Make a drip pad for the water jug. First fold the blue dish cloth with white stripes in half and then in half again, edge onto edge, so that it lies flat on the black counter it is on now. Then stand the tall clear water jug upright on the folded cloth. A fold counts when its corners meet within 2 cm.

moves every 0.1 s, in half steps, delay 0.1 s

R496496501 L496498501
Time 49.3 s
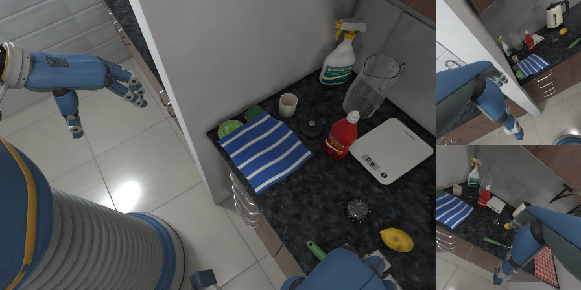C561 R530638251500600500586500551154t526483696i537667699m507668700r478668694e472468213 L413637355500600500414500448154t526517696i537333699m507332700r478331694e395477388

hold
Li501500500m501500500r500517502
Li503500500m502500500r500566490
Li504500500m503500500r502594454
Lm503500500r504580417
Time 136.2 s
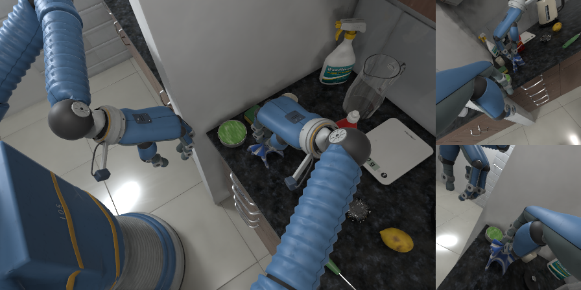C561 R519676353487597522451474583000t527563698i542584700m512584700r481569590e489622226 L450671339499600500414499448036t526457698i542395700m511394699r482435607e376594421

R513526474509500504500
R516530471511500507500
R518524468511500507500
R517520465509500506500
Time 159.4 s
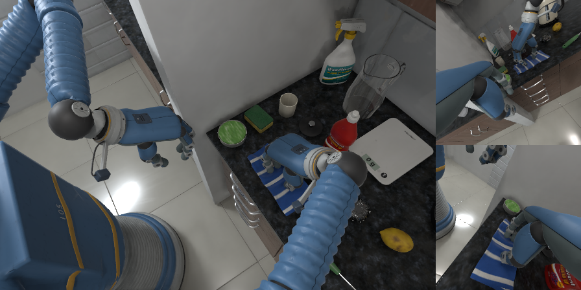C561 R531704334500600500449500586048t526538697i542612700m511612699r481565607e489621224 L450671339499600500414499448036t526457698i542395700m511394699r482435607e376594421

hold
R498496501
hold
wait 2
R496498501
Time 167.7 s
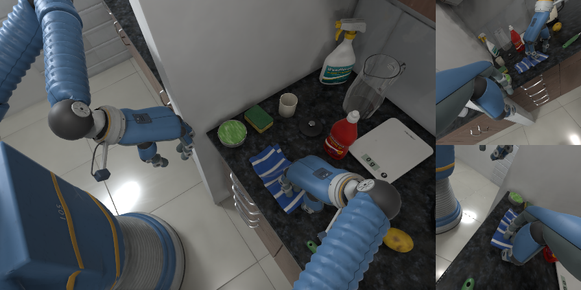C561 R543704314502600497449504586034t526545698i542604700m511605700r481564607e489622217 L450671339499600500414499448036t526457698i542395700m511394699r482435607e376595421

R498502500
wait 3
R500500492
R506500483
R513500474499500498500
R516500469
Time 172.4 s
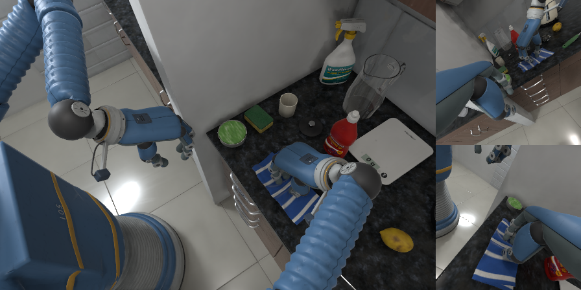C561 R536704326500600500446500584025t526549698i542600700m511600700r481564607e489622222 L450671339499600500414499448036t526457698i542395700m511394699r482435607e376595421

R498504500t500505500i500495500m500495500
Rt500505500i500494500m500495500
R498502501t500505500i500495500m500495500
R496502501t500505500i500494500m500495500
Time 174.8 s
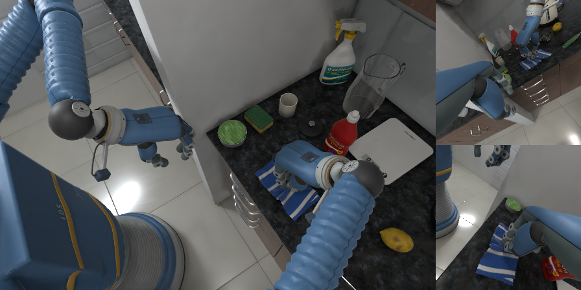C561 R536700326500600500446500584000t527566698i542581700m513581699r481568591e489620222 L450671339499600500414499448036t526457698i542395700m511394699r482435607e376594421

R489414520
R483410527
R477412533
R470424544500502500500
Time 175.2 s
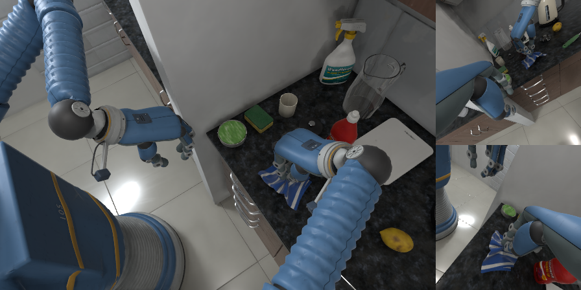C561 R534688329500600501447500584000t527566698i542581700m513581699r481569590e488614224 L450671339499600500414499448036t526457698i542395700m511394699r482435607e376594421

R465438555500504500500e493480546
R468456552500506500500e496492540
R477472535
hold
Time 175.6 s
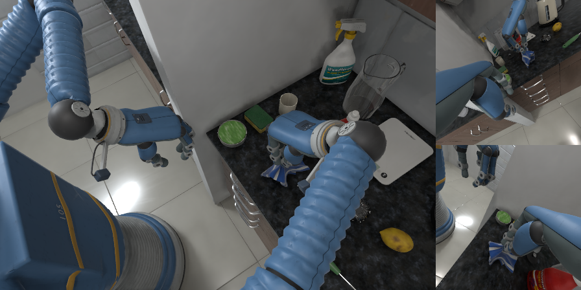C561 R530679337500600500448500586000t527566698i542581700m513581699r481569590e486609228 L450671339499600500414499448036t526457698i542395700m511394699r482435607e376594421

hold
hold
hold
hold
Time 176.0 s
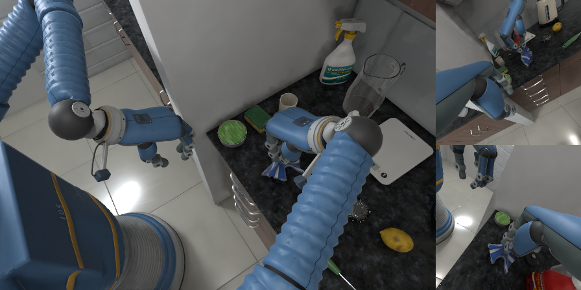C561 R529678338500600500449500586000t527566698i542581700m513581699r481569590e486608229 L450671339499600500414499448036t526457698i542395700m511394699r482435607e376594421

hold
hold
hold
hold
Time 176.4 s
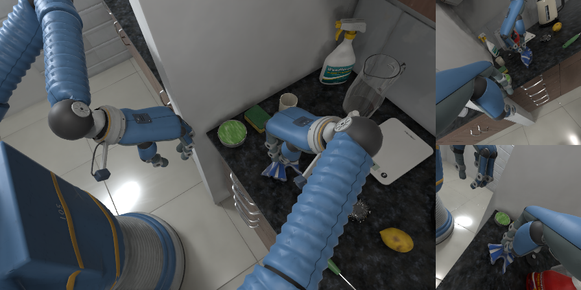C561 R529678338500600501449500586000t527566698i542581700m513581699r481569590e486609229 L450671339499600500414499448036t526457698i542395700m511394699r482435607e376594421

R512498478495500497500
R526500455491500494500
R537500435487500493500
R541500428485500492500
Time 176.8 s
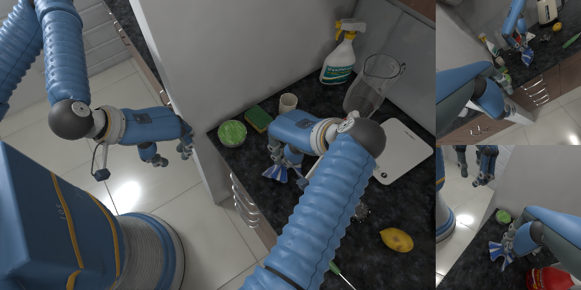C561 R532678335502600498449503586000t527566698i542581700m513581699r481569590e486608228 L450671339499600500414499448036t526457698i542395700m511394699r482435607e376594421

R541498428485500492500
R540496432484500490500
R533504442482500489500
R523514458480500489500
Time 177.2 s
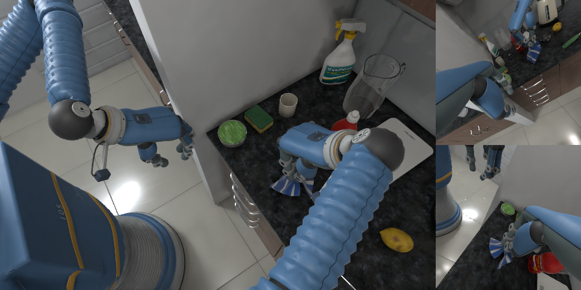C561 R539679323506599491449511585000t527566698i542581700m513581699r481569590e486606226 L450671339499600500414499448036t526457698i542395700m511394699r482435607e376594421

R506526485480500489500e499506535
R491530510482500489500
R478530531484500490500
R470528544484500490500
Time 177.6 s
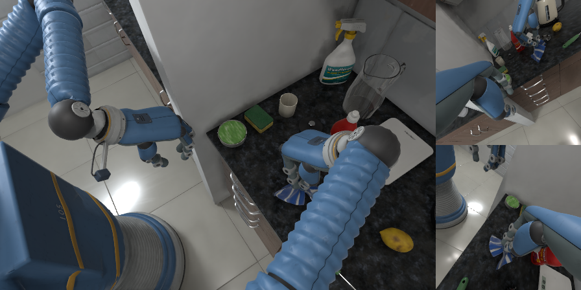C561 R541683319511598481450522584000t527566698i542581700m513581699r481569590e485605227 L450671339499600500414499448036t526457698i542395700m511394699r482435607e376594421

R467524547486500490500
R466522551486500490500
R467524549488500491500
R465528549488498491500
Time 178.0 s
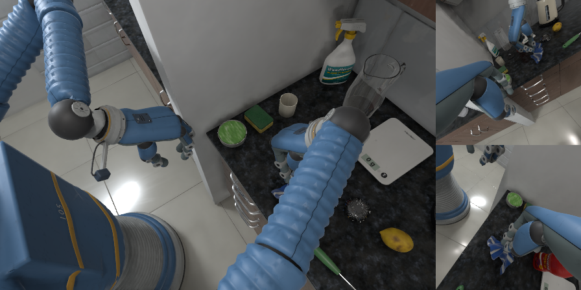C561 R537687326516595473451531582000t527566698i542581700m513581699r481569590e484603235 L450671339499600500414499448036t526457698i542395700m511394699r482435607e376594421

R465530549490498491500
R465532551490498491500
R467532549490500491500e491516568
R467532549489500493500e491522570
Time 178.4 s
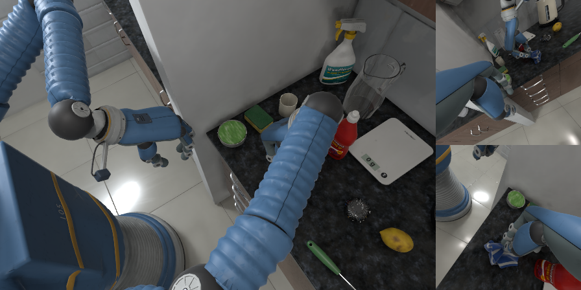C561 R532692334520592467453539579000t527566698i542581700m513581699r481569590e482602244 L450671339499600500414499448036t526457698i542395700m511394699r482435607e376594421

R467532547489500493500e489524569
R467532549489500493500e486524573
R465532549490500491500
R466532545490500491500
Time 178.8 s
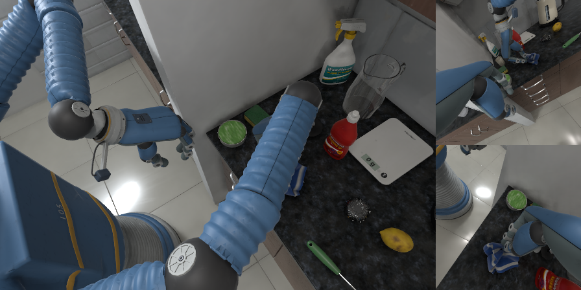C561 R528698341523589461454546576000t527566698i542581700m513581699r481569590e481604254 L450671339499600500414499448036t526457698i542395700m511394699r482435607e376594421

R473520532
R483510518
hold
hold
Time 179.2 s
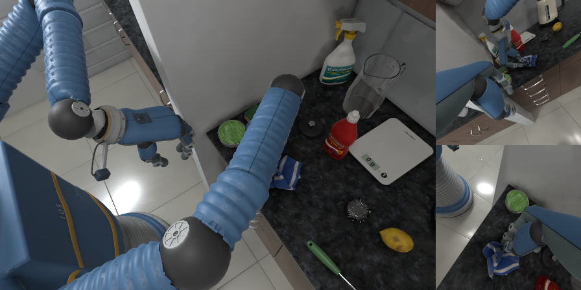C561 R524702346526586457456550574000t527566698i542581700m513581699r481569590e478604262 L450671339499600500414499448036t526457698i542395700m511394699r482435607e376594421

hold
R498496500
hold
hold
hold
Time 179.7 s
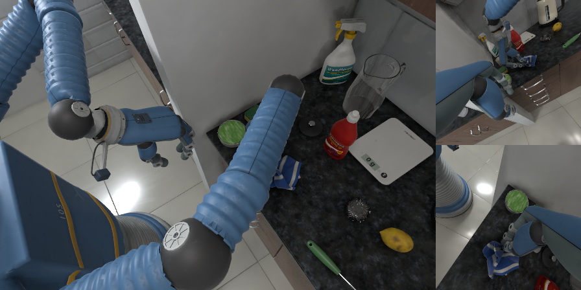C561 R524702346526587458456550575000t527566698i542581700m513581699r481569590e478604261 L450671339499600500414499448036t526457698i542395700m511394699r482435607e376594421

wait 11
R500476494497500497500
R502454490493500496500
R505434489489500493500
R505426489489500493500
R502428492487500493500
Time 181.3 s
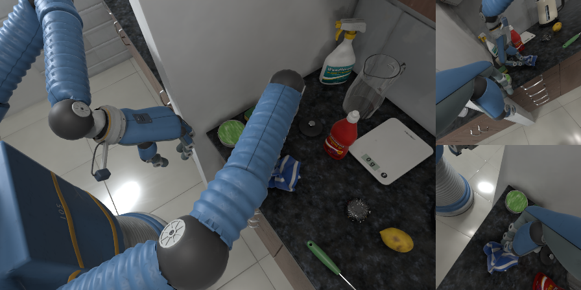C561 R525697345527585455456552573000t527566698i542581700m513581699r481569590e477602262 L450671339499600500414499448036t526457698i542395700m511394699r482435607e376594421

R498430500486500490500
R489434512482500489500e468496568
R484436523479500486500e460502585
R476438531477500486500
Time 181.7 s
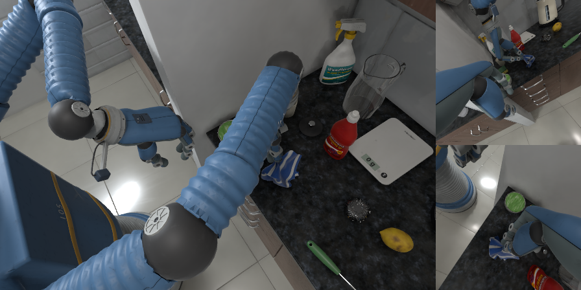C561 R526686344531581450459559569000t527566698i542581700m513581699r481569590e473596266 L450671339499600500414499448036t526457698i542395700m511394699r482435607e376594421

R471444534477500486500
R475458525
R484476515489500493500
hold
